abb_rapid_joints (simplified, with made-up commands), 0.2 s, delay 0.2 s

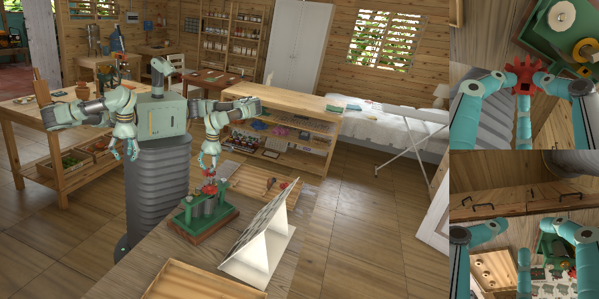R joints 115 54 -83 111 -120 140 102, 409 -287 326, 1 1 -100, 7 100 1, 46, tips 0 -31 147, 27 15 147, -27 16 146. L joints 109 28 -99 110 -106 102 37, 444 89 205, -1 0 -100, 98 -20 -1, 24, tips 0 21 146, 16 -10 146, -17 -11 146. Torso joints 427. Base. Camera 1495 -590 910, -73 53 -43, 54 84 10
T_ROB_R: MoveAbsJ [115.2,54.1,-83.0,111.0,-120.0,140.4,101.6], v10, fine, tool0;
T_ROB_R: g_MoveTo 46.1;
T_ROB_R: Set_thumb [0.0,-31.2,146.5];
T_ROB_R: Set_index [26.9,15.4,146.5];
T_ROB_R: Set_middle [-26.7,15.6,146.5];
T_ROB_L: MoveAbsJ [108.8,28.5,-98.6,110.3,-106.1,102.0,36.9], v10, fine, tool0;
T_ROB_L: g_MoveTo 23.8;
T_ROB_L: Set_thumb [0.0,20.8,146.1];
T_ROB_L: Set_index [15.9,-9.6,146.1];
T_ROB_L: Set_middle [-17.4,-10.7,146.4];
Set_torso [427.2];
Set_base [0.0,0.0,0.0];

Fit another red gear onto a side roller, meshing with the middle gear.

T_ROB_R: MoveAbsJ [115.2,53.5,-82.9,111.0,-120.1,140.5,101.9], v20, fine, tool0;
T_ROB_R: g_MoveTo 46.0;
T_ROB_R: Set_thumb [0.0,-31.3,146.5];
T_ROB_R: Set_index [27.0,15.4,146.5];
T_ROB_R: Set_middle [-26.7,15.9,146.4];
T_ROB_L: MoveAbsJ [108.8,29.0,-98.6,110.5,-106.1,101.9,36.7], v10, fine, tool0;
T_ROB_L: g_MoveTo 8.9;
T_ROB_L: Set_thumb [0.0,5.8,139.0];
T_ROB_L: Set_index [-2.2,0.5,136.0];
T_ROB_L: Set_middle [4.5,1.5,133.5];
Set_base [5.5,-17.5,-2.7];
